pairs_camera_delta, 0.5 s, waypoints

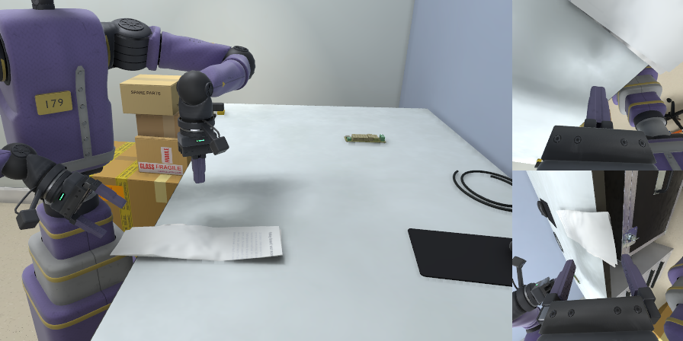R -266 83 747, 81 56 18, -58 73 36, 68. L -115 12 836, -1 92 40, -91 15 -38, 0. Camera 1176, 1 -92 -40

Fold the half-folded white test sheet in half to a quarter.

R: position x=+40 y=+40 z=+7 rotation rx=+0.2 ry=-2.7 rz=-1.5 | L: position x=+0 y=+0 z=+0 grip=+1
